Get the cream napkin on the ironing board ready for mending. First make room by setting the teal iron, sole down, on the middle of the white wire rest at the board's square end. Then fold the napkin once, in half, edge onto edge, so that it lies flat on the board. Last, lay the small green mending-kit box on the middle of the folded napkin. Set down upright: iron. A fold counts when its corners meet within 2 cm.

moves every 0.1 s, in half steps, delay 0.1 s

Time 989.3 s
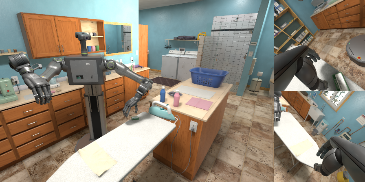C521 R366584434498600495591500459027t518533648i525578649m505578649r485578645l467581630e313582503 L486660529501600499593500536084t518495648i525393649m505393649r485393645l467391629e526618616

L529520551503518500500
L514510528503510500500
hold
hold
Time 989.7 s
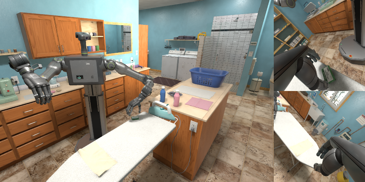C521 R366584434498600495591500459027t518533648i525578649m505578649r485578645l467581630e313582503 L492665539500600500597500524084t518495648i525393649m505393649r485393645l467391629e528614624

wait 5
L497496503
hold
hold
L499504504
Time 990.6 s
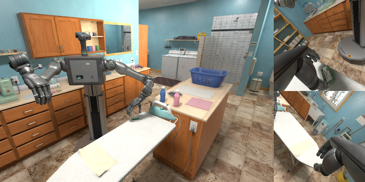C521 R366584433498600495591500459027t518533648i525578649m505578649r485578645l467581630e313582503 L492665539500600500597500524084t518495648i525393649m505393649r485393645l467391629e528614623

L499510504499500499500
L500524506
L501532507
L503542508500498500500
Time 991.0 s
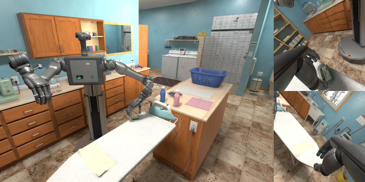C521 R366584433498600495591500459027t518533648i525578649m505578649r485578645l467581630e313582503 L492668539500600500597500524084t518495648i525393649m505393649r485393645l467391629e527616624

L503544508
L501540507
L500532506499500499500
L497522503
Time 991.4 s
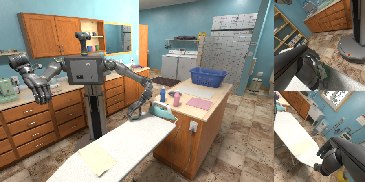C521 R366584433498600495591500459027t518533648i525578649m505578649r485578645l467581630e313582503 L493675540500600500597500525084t518495648i525393649m505393649r485393645l467391629e525620625

L499514501
L499506501
L499502501
hold
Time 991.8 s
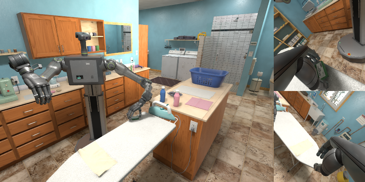C521 R366584433498600495591500459027t518533648i525578649m505578649r485578645l467581630e313582503 L493678540500600500597500524084t518495648i525393649m505393649r485393645l467391629e523623626

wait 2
Lt500498500i500503500m500502500r500502500l500503501
Lt500494500i500507500m500505500r500505500l500507501
Lt500491500i500510500m500508500r500508500l500510501
Lt500489500i500511500m500510500r500510500l500510500
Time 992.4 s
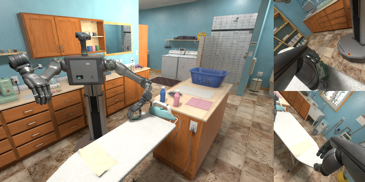C521 R366584433498600495591500459027t518533648i525578649m505578649r485578645l467581630e313582503 L493678540500600500597500524079t518493648i525397649m505395649r485395645l467395630e523623626

Lt500489500i500511500m500511500r500511500l500509500
Lt500489500i500510500m500511500r500511500l500509500
Lt500499500i500501500m500499500r500504500l500502500
Lt500493500i500501500m500498500
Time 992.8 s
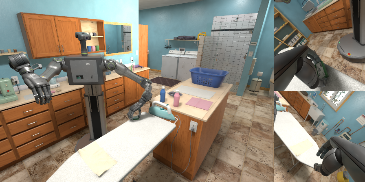C521 R366584433498600495591500459027t518533648i525578649m505578649r485578645l467581630e313582503 L493678540500600500597500524061t518485648i525407649m505406649r485408645l467408630e523623626

Lt500487498i500504499m500499499
Lt500486498m500502499r501501500
Lt501486498i500509499m500505499
Li500510499m500506499l500502500
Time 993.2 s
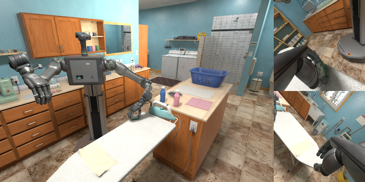C521 R366584433498600495591500459027t518533648i525578649m505578649r485578645l467581630e313582503 L493678540500600500597500524061t518483648i525405649m505404649r485408645l468407630e523623626

Lt500487499
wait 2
L499490501
L499482501
L494468494500498500500
L489456486500496500500
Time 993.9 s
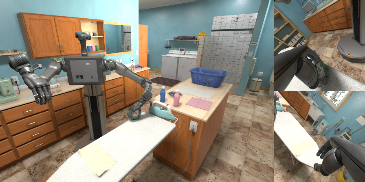C521 R366584433498600495591500459027t518533648i525578649m505578649r485578645l467581630e313582503 L493677540500600500597500524060t518484648i525406649m505406649r485408645l468409630e524622626

L480444469500492500500
L470436451500488500500
L457440427500484500500
L448450407500482500500
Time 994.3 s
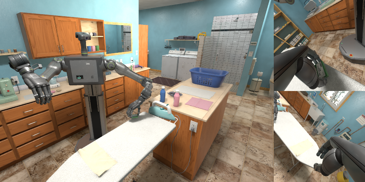C521 R366584434498600495591500459027t518533648i525578649m505578649r485578645l467581630e313582503 L490669536500600500596500528060t518484648i525407649m505406649r485408645l468409630e525620622

L441468395500480500500
L438482386499478501500
L432490383499478501500
L431494382499478501500
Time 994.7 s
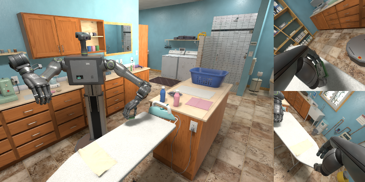C521 R366584433498600495591500459027t518533648i525578649m505578649r485578645l467581630e313582503 L482663519500600500592500538060t518484648i525407649m505406649r485408645l468409630e519628606

L431494382499478499500
L432496381499476499500
L432496381499476499500
L432496381499476499500
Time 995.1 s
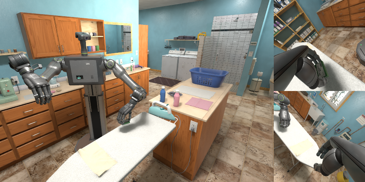C521 R366584433498600495591500459027t518533648i525578649m505578649r485578645l467581630e313582503 L472663499499600501587500550060t518484648i525407649m505406649r485408645l468409630e505638586

L432496381499478499500
L434496382499478499500
L432498383497482500500
L434498382496484499500
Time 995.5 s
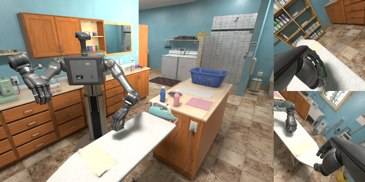C521 R366584433498600495591500459027t518533648i525578649m505578649r485578645l467581630e313582503 L460663476499600501578500562060t518484648i525407649m505406649r485408645l468409630e487641564

L434498382496486499500
L432496381497488497500
L432496381497490497500m500503500
L434498382497492497500
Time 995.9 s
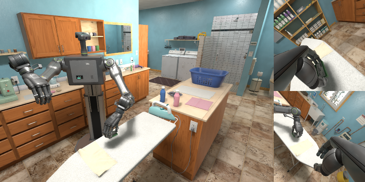C521 R366584433498600495591500459027t518533648i525578649m505578649r485578645l467581630e313582503 L451663459499600501574500567060t518484648i525407649m505406649r485408645l468409630e476638552

L436502388496492499500
L439506393
L445516404497494500500
L454524416
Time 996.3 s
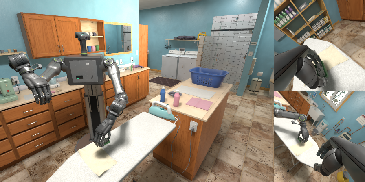C521 R366584433498600495591500459027t518533648i525578649m505578649r485578645l467581630e313582503 L440663439499600501571500571060t518484648i525406649m505405649r485408645l468409630e462629537

L464534434
L474538452
L484540470
L491536486t501486498m500504499r500502499
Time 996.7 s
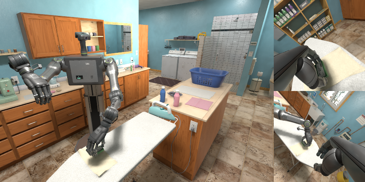C521 R366584433498600495591500459027t518533648i525578649m505578649r485578645l467581630e313582503 L433668427499600502570500572060t518484648i525406649m505405649r485408645l468409630e453618526

L499528496
L499518501
L500508503
hold
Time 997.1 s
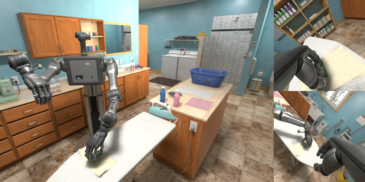C521 R366584433498600495591500459027t518533648i525578649m505578649r485578645l467581630e313582503 L432674424499600501570500572060t519484648i525406649m505406649r485409644l468409630e450616524

L499498504499500499500
hold
hold
hold
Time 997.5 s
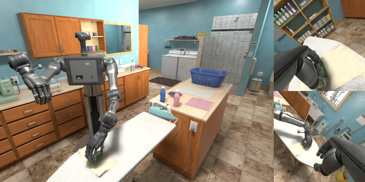C521 R366584433498600495591500459027t518533648i525578649m505578649r485578645l467581630e313582503 L432674424500600500570500572060t519484648i525406649m505406649r485409644l468409630e450616524

hold
hold
L500496508
hold
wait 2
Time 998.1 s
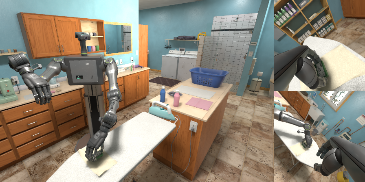C521 R366584433498600495591500459027t518533648i525578649m505578649r485578645l467581630e313582503 L433674424500600500570500572060t519484648i525406649m505406649r485409644l468409630e451617525

hold
L497496506
L496498507
L493500510
L492504511
L490506510
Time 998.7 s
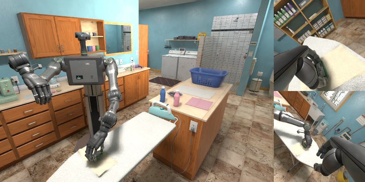C521 R366584433498600495591500459027t518533648i525578649m505578649r485578645l467581630e313582503 L432674425500600500570500572060t519484648i525406649m505406649r485409644l468409630e451617525

L492508509
L494508506
L497506506
hold
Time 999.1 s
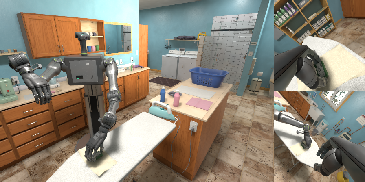C521 R366584433498600495591500459027t518533648i525578649m505578649r485578645l467581630e313582503 L431676425500600500570500572060t519484648i525406649m505406649r485409644l468409630e450619526

hold
L497498506
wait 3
Lt500489499i499506500m500503500r500501500
Lt500496500i500502500m500501500r500501500
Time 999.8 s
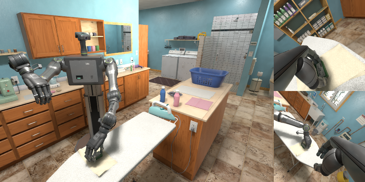C521 R366584433498600495591500459027t518533648i525578649m505578649r485578645l467581630e313582503 L431677425500600500570500572060t519484648i525406649m505406649r485409644l468409630e450619526

Lt500501500i501500500m500499500r500499500
Li500499500l500499500
Lt500501500m500499500r500498500l500498500
Li500499500m500499500
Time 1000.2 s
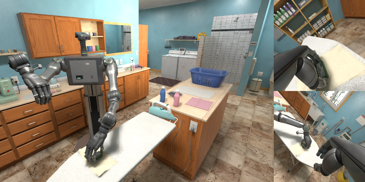C521 R366584433498600495591500459027t518533648i525578649m505578649r485578645l467581630e313582503 L431677425500600500570500572063t518486648i525405649m505404649r485408644l468409630e450619526

Lt500503500i500497500m500497500r500497500l500496500
Lt500506500i500494500m500494500r500491500l500492500
Lt500507500i500493500m500493500r500490500l500487500
Lt500504500r500492500
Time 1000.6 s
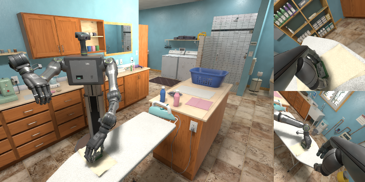C521 R366584433498600495591500459027t518533648i525578649m505578649r485578645l467581630e313582503 L431677425500600500570500572072t518490648i525400649m505400649r485401644l468401630e450619526

hold
Ll500499500
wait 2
L499490504
L500482506
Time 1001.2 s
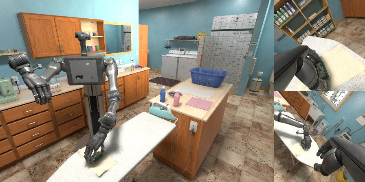C521 R366584433498600495591500459027t518533648i525578649m505578649r485578645l467581630e313582503 L431677425500600500570500572078t518493648i525397649m505396649r485396644l467393630e450619526

L500468506
L499458504
L499444504
L497436506
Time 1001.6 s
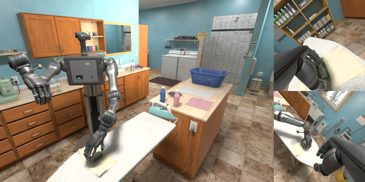C521 R366584433498600495591500459027t518533648i525578649m505578649r485578645l467581630e313582503 L431673425500600500570500572078t518493648i525397649m505396649r485396644l467393630e451619526

L499428513
L502426524
L506426542
L511426564
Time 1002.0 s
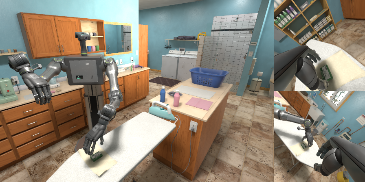C521 R366584433498600495591500459027t518533648i525578649m505578649r485578645l467581630e313582503 L431661427500600499570500572078t518493648i525397649m505396649r485396644l467393630e453619527

L514426583
L517424600
L517424609
L518424613
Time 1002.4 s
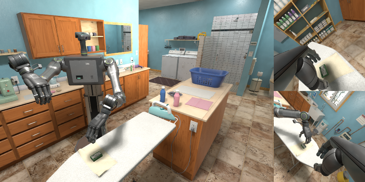C521 R366584433498600495591500459027t518533648i525578649m505578649r485578645l467581630e313582503 L434649440500600499570501572078t518493648i525397649m505396649r485396644l467393630e459627533

L518424613
L518426610
L517432603
L514440592
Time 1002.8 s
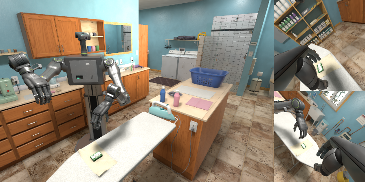C521 R366584433498600495591500459027t518533648i525578649m505578649r485578645l467581630e313582503 L437636460500600498569501572078t518493648i525397649m505396649r485396644l467393630e471632543

L511452572
L506466551
L503480528
hold
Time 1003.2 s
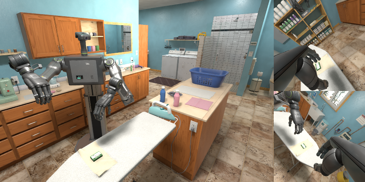C521 R366584434498600495591500459027t518533648i525578649m505578649r485578645l467581630e313582503 L439630469500600499570501572078t518493648i525397649m505396649r485396644l467393630e476632545

hold
hold
L499498504
hold
hold
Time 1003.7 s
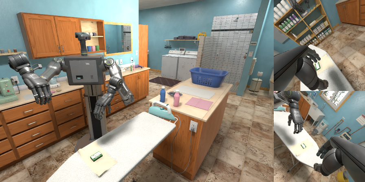C521 R366584433498600495591500459027t518533648i525578649m505578649r485578645l467581630e313582503 L439629470500600500570500572078t518493648i525397649m505396649r485396644l467393630e477631546

hold
hold
hold
hold
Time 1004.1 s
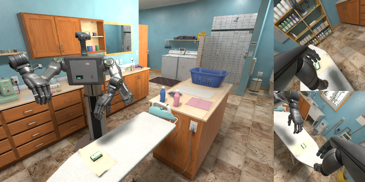C521 R366584433498600495591500459027t518533648i525578649m505578649r485578645l467581630e313582503 L439629470500600500570500572078t518493648i525397649m505396649r485396644l467393630e477631546

hold
hold
hold
hold
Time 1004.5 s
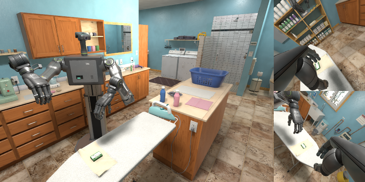C521 R366584433498600495591500459027t518533648i525578649m505578649r485578645l467581630e313582503 L439629470500600500570500572078t518493648i525397649m505396649r485396644l467393630e477631546

done
